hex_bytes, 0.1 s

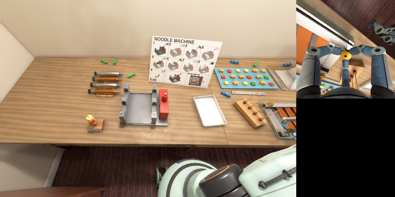R 737 635 201, -1 100 0, -100 -1 -8, 22, tips 0 -18 132, 16 10 132, -17 10 131. Base. Head 0 57. Camera 696, 0 84 54, 100 0 0

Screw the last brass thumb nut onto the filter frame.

8207F4817800800800F4B800800800800800800800800800800800800800800
